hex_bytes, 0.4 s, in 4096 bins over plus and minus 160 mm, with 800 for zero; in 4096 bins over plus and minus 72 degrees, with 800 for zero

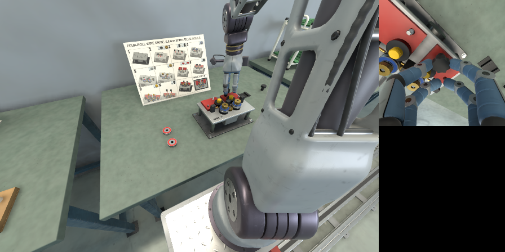R 187 312 507, 15 99 -5, 34 -1 94, 24, tips 19 -21 147, 18 19 147, -18 10 144, -18 -9 144. Base. Head -24 48. Camera 443, 0 74 67, 100 0 0

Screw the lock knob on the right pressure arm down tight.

8037BE8008467FA9CDED77FE7E280580082780E80082080A8007C6813800800800800800
